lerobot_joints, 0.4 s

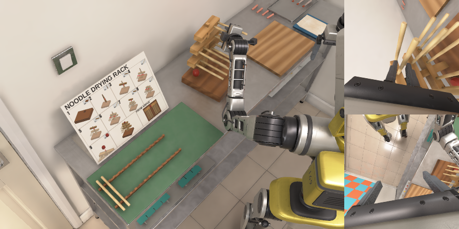R joints 117 5 -68 81 -64 115 -92, 340 29 445, 0 0 -100, 0 100 0, 110. L joints 35 15 8 100 3 -71 78, 624 385 272, 88 25 -40, -45 20 -87, 22. Torso joints 477. Base. Camera -570 427 1253, 58 10 -81, 17 -99 0
{"right_j1.pos": 117.0, "right_j2.pos": 4.5, "right_j3.pos": -68.3, "right_j4.pos": 81.2, "right_j5.pos": -64.3, "right_j6.pos": 115.3, "right_j7.pos": -92.2, "right_grip.pos": 100, "left_j1.pos": 35.3, "left_j2.pos": 15.3, "left_j3.pos": 7.8, "left_j4.pos": 100.1, "left_j5.pos": 2.6, "left_j6.pos": -71.0, "left_j7.pos": 77.9, "left_grip.pos": 20, "t1.pos": 477.1, "forward.pos": 0.0, "left.pos": 0.0, "turn_left.pos": 0.0}

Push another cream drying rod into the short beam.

{"right_j1.pos": 117.0, "right_j2.pos": 4.5, "right_j3.pos": -68.3, "right_j4.pos": 81.3, "right_j5.pos": -64.3, "right_j6.pos": 115.3, "right_j7.pos": -92.1, "right_grip.pos": 100, "left_j1.pos": 34.8, "left_j2.pos": 15.5, "left_j3.pos": 8.3, "left_j4.pos": 101.4, "left_j5.pos": 2.9, "left_j6.pos": -71.9, "left_j7.pos": 77.8, "left_grip.pos": 22, "t1.pos": 477.1, "forward.pos": 0.0, "left.pos": 0.0, "turn_left.pos": 0.0}
